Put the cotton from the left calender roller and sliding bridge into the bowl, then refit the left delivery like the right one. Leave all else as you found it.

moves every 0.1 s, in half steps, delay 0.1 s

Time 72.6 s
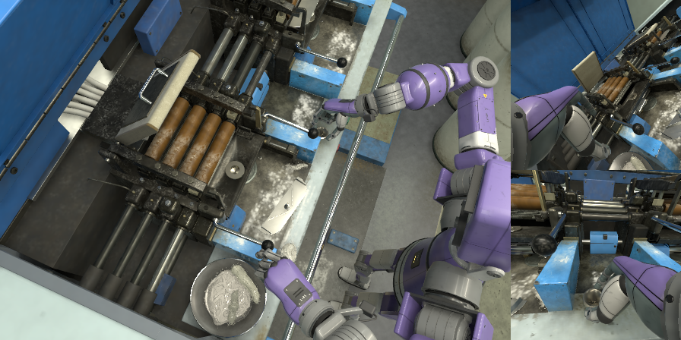C568 R549755382465587464428500569023t515520624i515573626m506544567r490541559e654729407 L505698273461588526550544426042t515493624i515414626m506457574r490460566e555713187

R494388496501502497500
R489388490500504496500m500501498r500501499
R477388477502510495500
R465398465502520490500e422414471 L500500500
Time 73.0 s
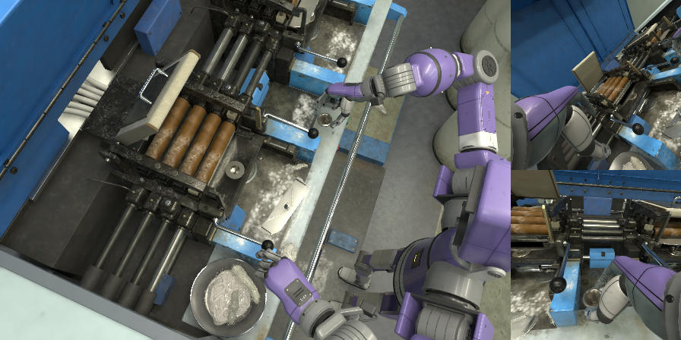C568 R548733381466587465429501570023t515520624i515572625m506544564r490542557e648720406 L505698273461588526550544426042t515493624i515414626m506457574r490460566e555712187

R449404450505526487500e407398454
R437418443505532487500e402398437
R427434439506536489500
R418456438506538493500
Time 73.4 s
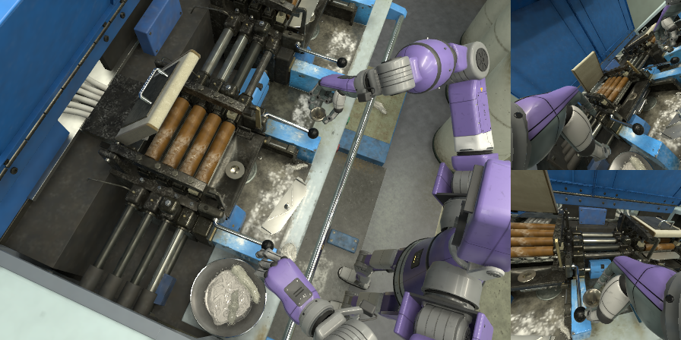C568 R538713372468591472442505582023t515520624i515572625m506545563r490543556e629700397 L506698273461588526550544426042t515493624i515414626m506457574r490460566e554713187

R413482438504538498500
R408508440502538505500
R404524442502538510500e409484414
R408530445503536512500e417494412
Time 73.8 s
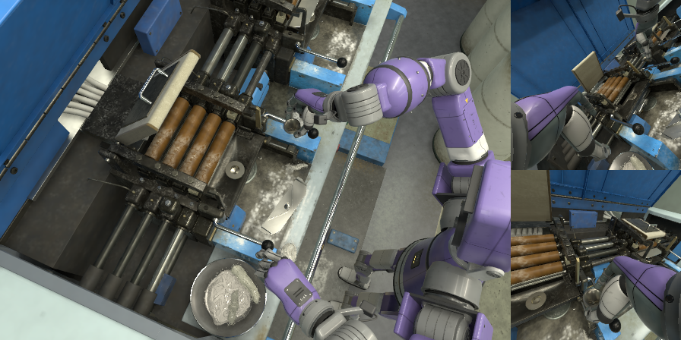C568 R519708360464592484468504595023t515520624i515572625m506545563r490543556e607689379 L506698273461588526550544426042t515493624i515414626m506457574r490460566e554713187

R409532442503536512500e415506402
R407538443503534512500e412522395
R411538448503532512500
R419544462502526510500
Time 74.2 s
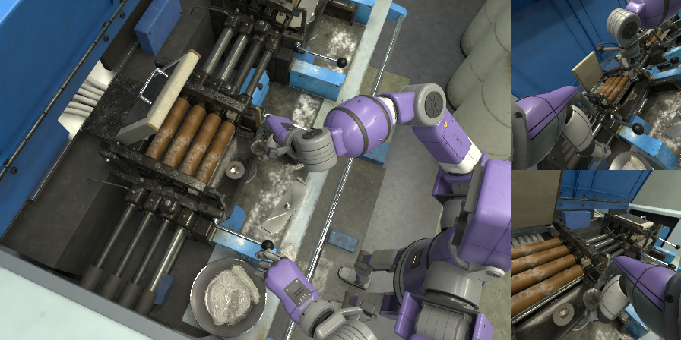C568 R499715349455589496493501600023t515520624i515572625m506545563r490543556e588690358 L506698273461588526550544426042t515493624i515414626m506457574r490460566e555713187

R443544480501516508500e448554447
R471544498e468548492
R488534508e484532514
R496516506e492516512
